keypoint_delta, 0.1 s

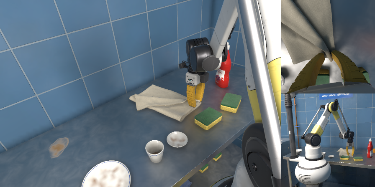R 179 516 657, 0 100 0, 71 0 71, 25. Camera 532, -8 55 83, 99 14 0

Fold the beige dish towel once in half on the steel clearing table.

R500500500494499494507499506
